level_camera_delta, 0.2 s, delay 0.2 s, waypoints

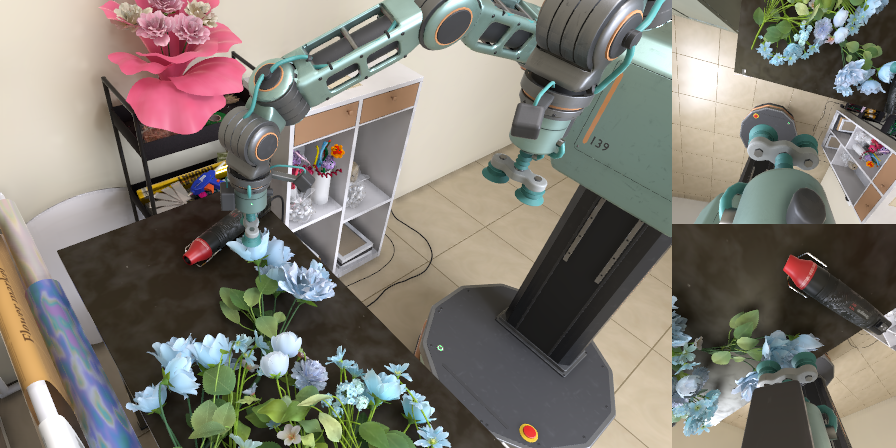R -84 572 590, 0 100 -1, -20 1 98, 40. L 244 319 440, 0 100 0, -63 0 78, 40. Camera 696, 7 67 74, 99 -11 0

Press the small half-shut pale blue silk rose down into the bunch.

R496538517500500500500 L500500501
